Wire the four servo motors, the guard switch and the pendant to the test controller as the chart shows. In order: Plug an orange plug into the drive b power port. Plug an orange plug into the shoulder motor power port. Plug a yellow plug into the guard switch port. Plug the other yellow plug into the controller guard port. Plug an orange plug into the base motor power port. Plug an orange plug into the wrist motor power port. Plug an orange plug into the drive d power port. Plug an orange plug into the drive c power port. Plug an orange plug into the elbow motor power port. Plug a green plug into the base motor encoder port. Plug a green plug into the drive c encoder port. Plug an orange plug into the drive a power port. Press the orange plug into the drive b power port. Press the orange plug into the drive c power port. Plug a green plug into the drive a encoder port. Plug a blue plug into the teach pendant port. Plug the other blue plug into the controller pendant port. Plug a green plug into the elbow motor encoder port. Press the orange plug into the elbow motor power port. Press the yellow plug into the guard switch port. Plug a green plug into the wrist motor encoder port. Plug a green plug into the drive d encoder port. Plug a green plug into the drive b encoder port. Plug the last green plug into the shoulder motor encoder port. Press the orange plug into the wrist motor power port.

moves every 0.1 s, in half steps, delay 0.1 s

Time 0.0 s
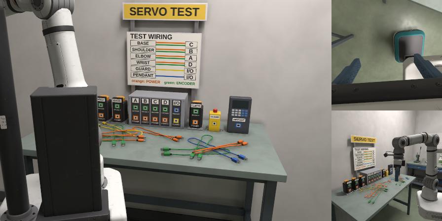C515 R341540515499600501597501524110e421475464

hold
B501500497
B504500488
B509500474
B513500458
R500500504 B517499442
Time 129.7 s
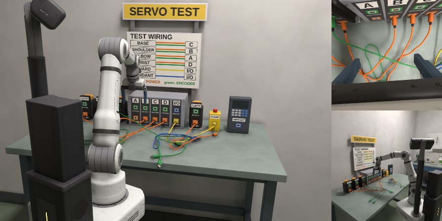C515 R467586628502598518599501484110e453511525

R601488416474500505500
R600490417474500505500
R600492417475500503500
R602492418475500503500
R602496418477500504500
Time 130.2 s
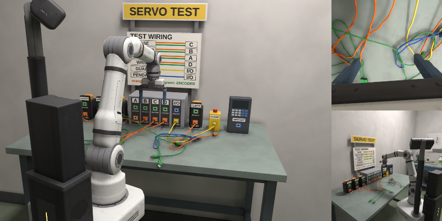C515 R490584610498600499599501484110e459511521

R600500422480500503500
R592506431482500501500
R581512442487500501500
R561524462491500501500
R538532481
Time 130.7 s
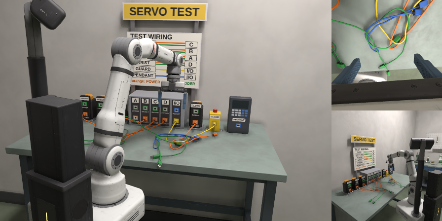C515 R516586590495598482599502484110e468512521

R519526495
R507512499499500497500
hold
hold
R494508493504486500460
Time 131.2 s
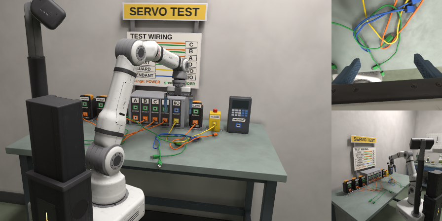C515 R519590589496598481599501484110e469513522

R489518485509468499460
R483524478513450499460
R484526476517436500460
R483528478520426504460
R481528477521420506460
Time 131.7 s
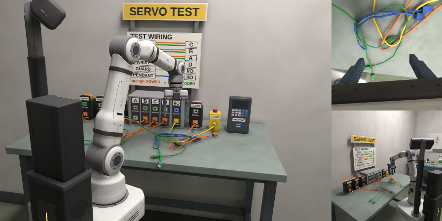C515 R515595585501600491597501523082e463509513

R482530480520418510460
R481530482519418512460
R483532484516420515460
R482534486513420516462
R485538490510426517500
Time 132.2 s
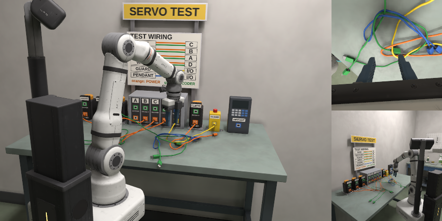C515 R508603579491599505558501582037e462508508

R486538492507438516500
R486538497504458510500
R487536499502478505500
R492522499501492503500
hold
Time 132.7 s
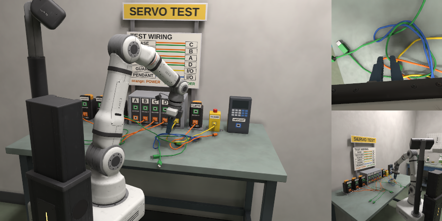C515 R504612576479598504521500598013e466509512

hold
hold
R493520501
R488542504
R488548504
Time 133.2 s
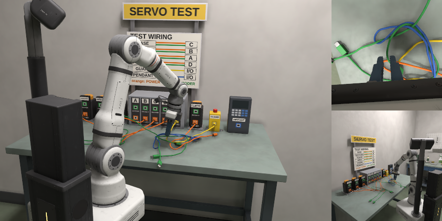C515 R503616576479598504521500598013e467510513

R493540501
R496528499
R498520499
R500510500
R500504500
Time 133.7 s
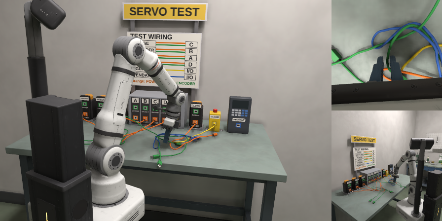C515 R502623577479598504521500598013e469511516

hold
hold
R500500500500500500487
hold
hold
hold
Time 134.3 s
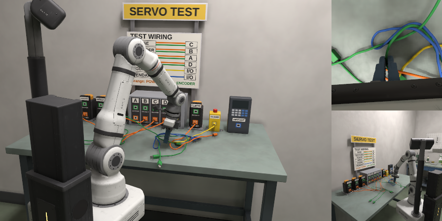C515 R502624577479598504521500598004e469511516

R499498497
R493494495
R485490490500504500500
R474486483500514500500
R469482481500524500500
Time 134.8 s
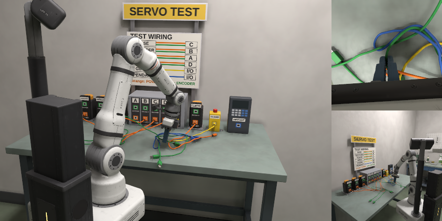C515 R500622575479598505523500597004e467510515

R465480480500532500500
R464478481500536500500
R466480482500532500500
R469482485499524502500
R477486488499514502500
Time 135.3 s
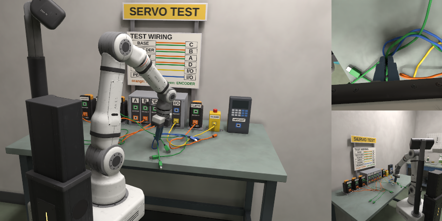C515 R491617571482598510549500587004e459507504

R482488491
R490492494500502500500
hold
hold
hold
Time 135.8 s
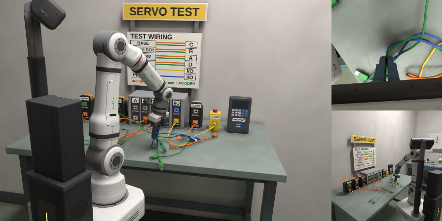C515 R488615570482598511553500585004e455506500

hold
hold
hold
hold
R490498504500510500500
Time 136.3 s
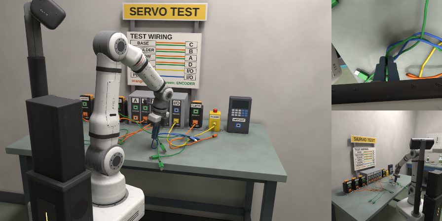C515 R488615570482598511553500585004e455506500

R480494507500522500500
R473494508500536500500
R475494509500548500500
R478496511500556500500
R481498510500560500500
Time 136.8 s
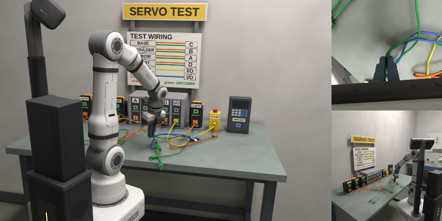C515 R484614572486598515575500566004e452506497

R484500509500562500500
R484502509502564501500
R487502510502564501500
R487504510500562500500
R489506511499562502500
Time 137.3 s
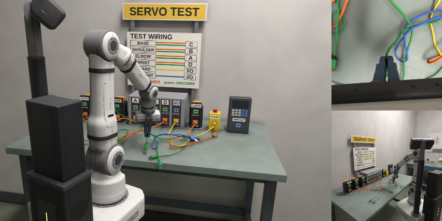C515 R481615575498598521599500511004e449506492

R488506513499562502500
R491508511500564500500
R491510511500564500500
R492512510500562500500
R491512511500562500500
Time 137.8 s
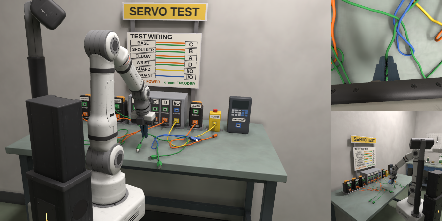C515 R481617578508598519592500461004e449506494

R494518510500562500500
R494526509502560501500
R495538507502544501500
R496544505500524500500
R499540504
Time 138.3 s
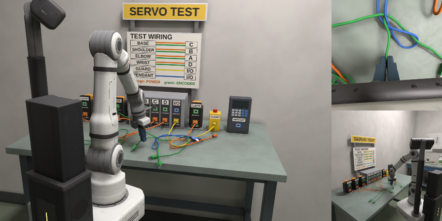C515 R480624579516598514565501424004e451506501

R499530502500504500500
R498518499
hold
hold
hold
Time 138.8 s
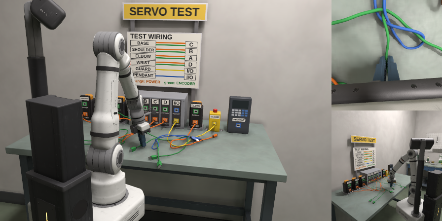C515 R480629579516598514563500422004e452507507

R500500500500500500524
hold
hold
hold
hold
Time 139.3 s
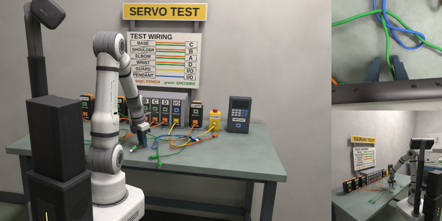C515 R480629579516598514563500422028e452507507

hold
R501486496
R499464491
R501442481501514498500
R509430467501538496500
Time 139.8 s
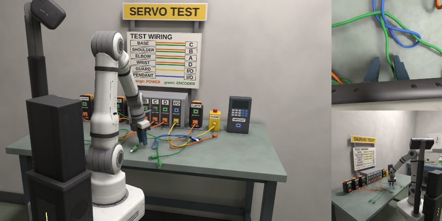C515 R480625578516598513562500422028e451506504

R517432457502560494500
R524444451503574493500
R526460450502580490500
R528472451500584489500
R528480451499584491500
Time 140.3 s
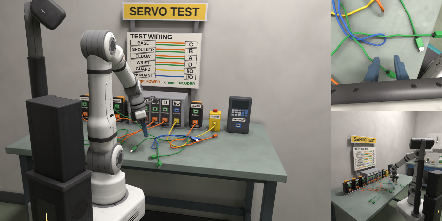C515 R486610563528596501501500400028e447506487

R528486453497584490500
R528490453495582491500
R528494453495582491500
R528500451495582491500
R528506451492582493500
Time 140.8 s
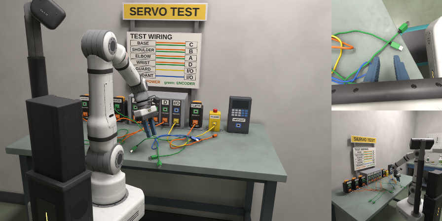C515 R491607551528594479439500421028e448506489

R528514451491582494500
R529520449491582496500
R527530448491576496500
R523540453493568497500
R517544464494550498500
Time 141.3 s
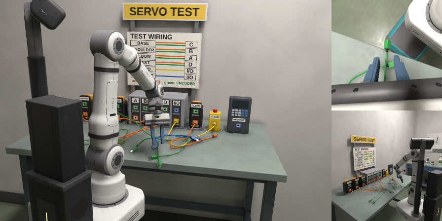C515 R497612537508590458402499480028e453506499

R509544473496530499500
R502534484498514499500
R501516492
hold
hold
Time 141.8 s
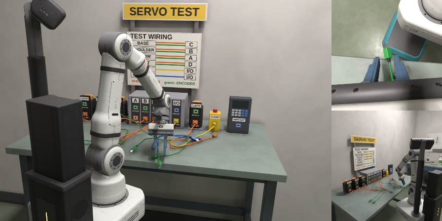C515 R498620532500589455400500500028e458507505

hold
R499480508489498500500
R498466516478494500500
R496474531468490500500
R498496538461490500500
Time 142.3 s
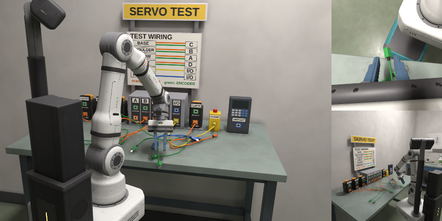C515 R498616534501585447400500497028e459507507

R497518533466492499500
R498528521477494499500
R498520506489498500500
R499508502496500500500
hold
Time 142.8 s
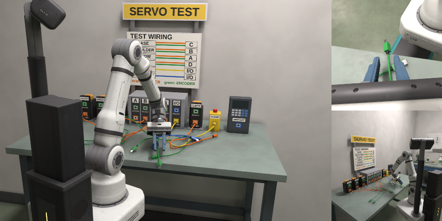C515 R497619541505571430400499492028e465513525

hold
R503516475511494500500
R503530454521490502500
R501534455521490502500
R502528475513494501500
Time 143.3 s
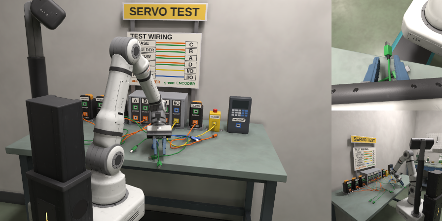C515 R498623535507577437401499488028e464511521

R502522490
R501514496
hold
R500502500
hold
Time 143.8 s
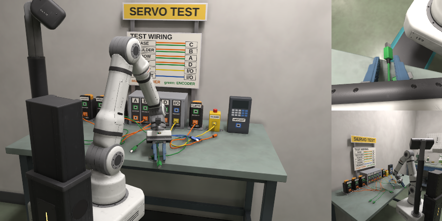C515 R498627533508579440401500486028e465511519

hold
R500500500502500501472
hold
R500500500500500500500
hold
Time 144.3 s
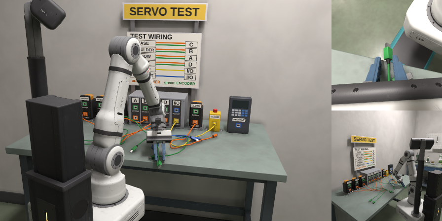C515 R498627532508580440401499486014e464511519

hold
hold
R499498502
R492490503500498500500
R484480509500496500500
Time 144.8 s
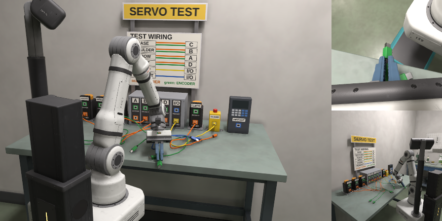C515 R498627532508579440401499486006e464511519

R468474515500492500500
R454474523502486501500
R443478524500482500500
R438484525500480500500
R444488523500482500500
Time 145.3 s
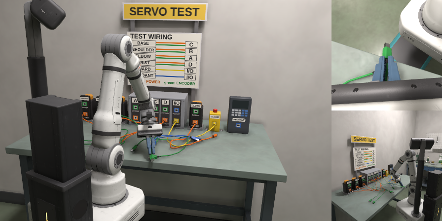C515 R486621538516579441404500473006e456509514

R451488519499486502500
R462492515
R471494512
R484496507500500500500
hold
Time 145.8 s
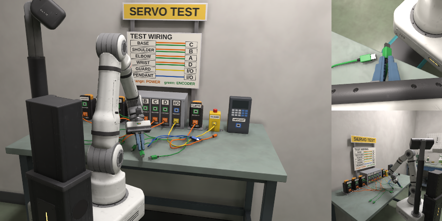C515 R477619541520579442406499467006e453508514

hold
hold
hold
hold
R498502510
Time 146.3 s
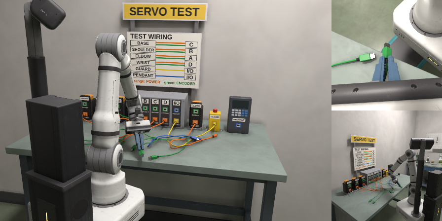C515 R477619541520579442406499467005e453508514

R496502522
R492502536500504500500
R492504542502506501500
R490508546502508501500
R488512545500510500500
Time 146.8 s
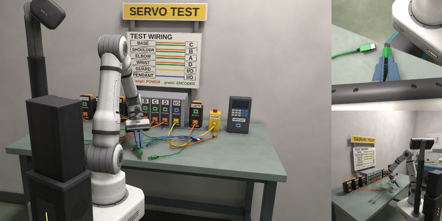C515 R475620549518580442405499470006e453510519

R490520535500510500500
R496528522500508500500
R498528510
R500522506
R499514502
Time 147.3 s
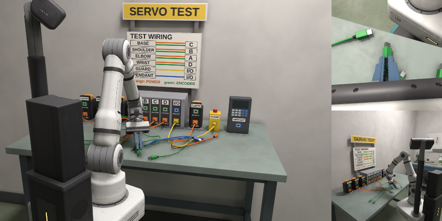C515 R474625555514579441403499476003e455513529

hold
R500508500
hold
hold
hold
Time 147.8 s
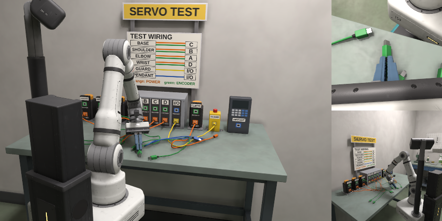C515 R474626556515579440403500476003e455514530

hold
hold
hold
R500508500504500501525
hold
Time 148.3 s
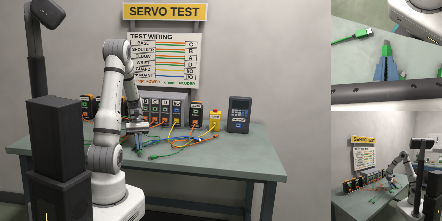C515 R474626556514579440403500476003e455514530

hold
hold
hold
R500498500500500500500
R499492504
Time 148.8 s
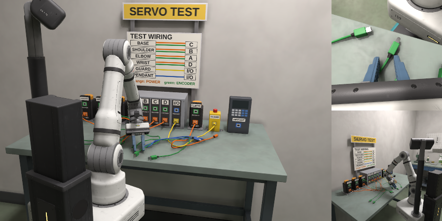C515 R474627556514580441403499476028e455514530

R497478512
R496458520504500501500
R495438524512500503500
R497440512520500504500
R501472487526500506500
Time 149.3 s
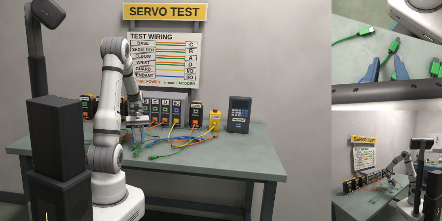C515 R473617560513583445403500476028e454512525

R505508472522500504500
R505528476512500503500
R503528488504500501500
R501516496
hold
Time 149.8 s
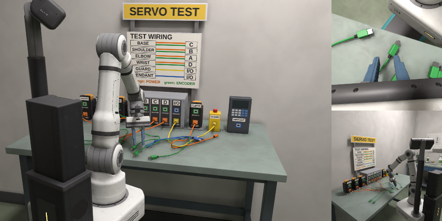C515 R474620555510589456403499476028e453508514

hold
hold
R502482501
R500464500
R500448500
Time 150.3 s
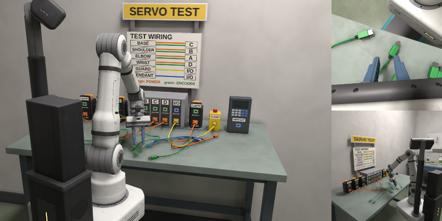C515 R474618555510589456403499476028e453508513

R500442500
R500448500
R499460497
R498478499
R500492500
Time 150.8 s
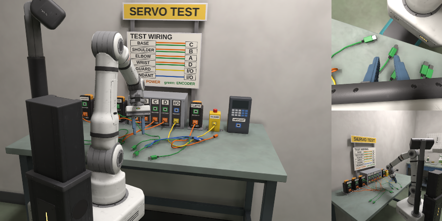C515 R474606555510589457403500476028e451507505

hold
hold
R496516500496502499500
R491536501488506497500
R486552503480508496500
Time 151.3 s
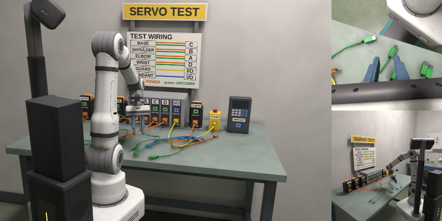C515 R473609555510588453403500478028e452507509

R483556504476510495500
R484550502480508496500
R488540502486506498500
R494522500
hold
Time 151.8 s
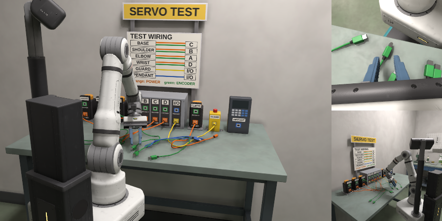C515 R469619556509579440401499484028e454512526

hold
hold
R504516480496496499511
R508530460492492499500
R507536462492492499500
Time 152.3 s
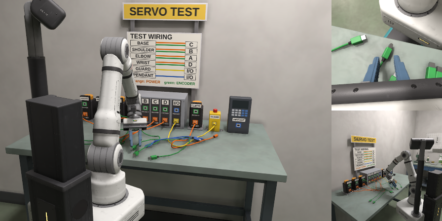C515 R470622552511578438402499481034e454512526

R505530476494494500500
R500522489498496499500
R500514496
hold
hold
